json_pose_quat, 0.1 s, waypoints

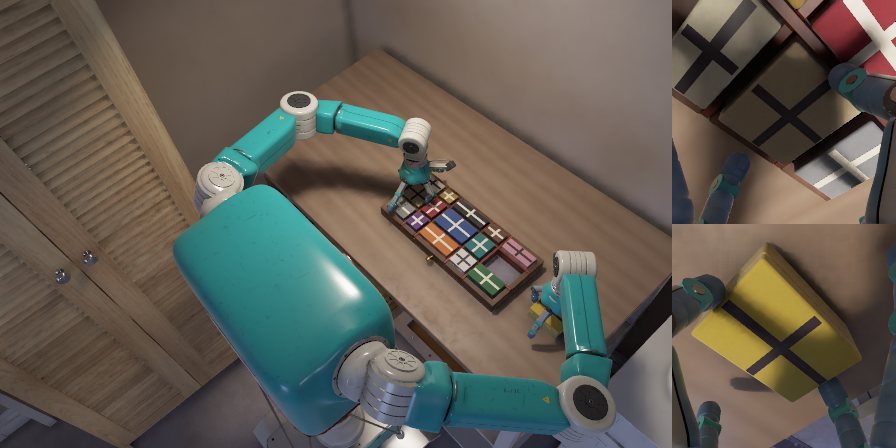R 488 -314 43, 0 0 -100, 0 -100 0, 79, tips 0 -51 123, 75 0 122, 0 42 123, -75 0 122. L 502 154 57, 0 0 -100, -1 -100 0, 70, tips 0 42 123, 94 0 110, 0 -42 123, -94 0 110. Base. Camera -121 -517 1261, 27 50 -82, 77 -62 -13
{"right": {"position": [0.488, -0.314, 0.043], "rotation": [0.000, -1.000, 0.000, 0.001], "gripper": 0.079, "thumb": [0.000, -0.051, 0.123], "index": [0.075, 0.000, 0.122], "middle": [0.000, 0.042, 0.123], "ring": [-0.075, 0.000, 0.122]}, "left": {"position": [0.502, 0.154, 0.057], "rotation": [0.002, 1.000, -0.004, 0.001], "gripper": 0.070, "thumb": [0.000, 0.042, 0.123], "index": [0.094, 0.000, 0.110], "middle": [0.000, -0.042, 0.123], "ring": [-0.094, 0.000, 0.110]}, "base": [0.000, 0.000, 0.000]}

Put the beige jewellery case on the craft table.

{"right": {"position": [0.487, -0.314, 0.053], "rotation": [-0.002, -1.000, -0.002, 0.001], "gripper": 0.085, "thumb": [0.000, -0.055, 0.124], "middle": [0.000, 0.045, 0.123]}, "left": {"position": [0.502, 0.155, 0.048], "rotation": [0.000, 1.000, 0.000, 0.000], "gripper": 0.071, "index": [0.097, 0.000, 0.108], "ring": [-0.097, 0.000, 0.108]}}
